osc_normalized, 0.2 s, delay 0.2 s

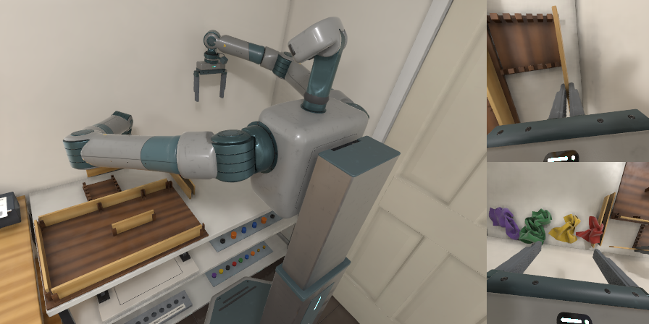R 718 -80 372, 0 0 -100, 0 100 0, 128. L 763 345 87, 30 1 -95, 95 3 30, 7. Base. Camera -352 576 855, 63 -55 -56, -59 -80 12

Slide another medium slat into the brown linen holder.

[0.000, 0.000, 0.000, 0.000, 0.000, 0.000, -1.00, -0.157, -0.053, 0.041, -0.028, 0.084, 0.142, 0.94, 0.000, 0.000, 0.000]
